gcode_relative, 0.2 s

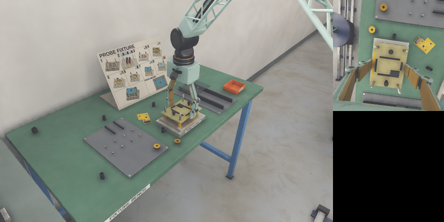R 853 -198 74, -1 0 -100, 100 1 -1, 119. Base. Camera 277 534 710, 55 -60 -57, -73 -68 1

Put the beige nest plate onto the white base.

G91 G1 X0.1 Y0.3 Z-6.4 A0.0 B0.0 C0.0 S105.6
